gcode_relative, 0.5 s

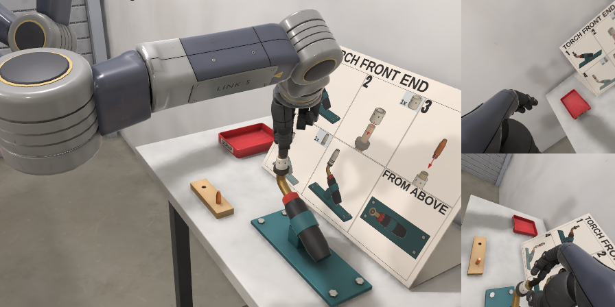R 588 -334 173, 4 7 -100, 53 84 8, 23, tips 15 28 124, 24 66 125, 6 66 125, -10 40 66, -21 39 60. L 520 31 360, 0 0 -100, -100 0 0, 96, tips 15 12 123, 21 -106 124, 4 -106 125, -13 -107 122, -28 -104 102. Base. Camera 206 -890 524, 40 78 -48, 89 -45 0

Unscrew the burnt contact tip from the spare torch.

T1 G91 G1 X-0.5 Y1.2 Z-0.1 A-0.2 B0.0 C-19.9 S22.5
